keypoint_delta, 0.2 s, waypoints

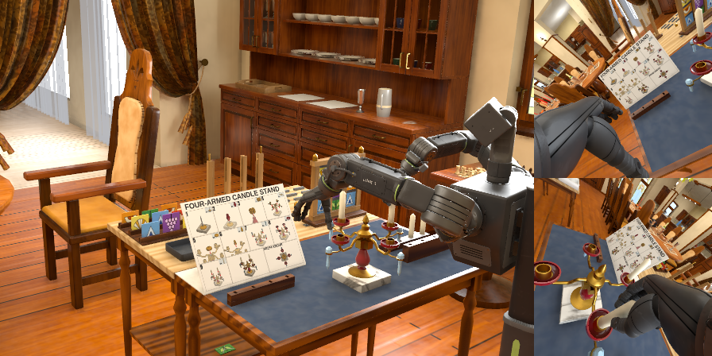R 441 658 1977, 4 99 -9, -99 5 12, 14, tips 12 26 105, 20 52 105, 5 54 106, -8 35 49, -18 35 45. L 147 585 1578, 0 100 0, 71 0 -70, 81, tips 13 10 103, 18 -89 104, 3 -90 105, -11 -90 102, -24 -88 86. Base. Camera 918, 1 28 96, 100 -3 0

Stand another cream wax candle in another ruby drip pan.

R499514498485500501513498498t500504499i500498499m500495498r500499500l500500500 L500500500 B500500500
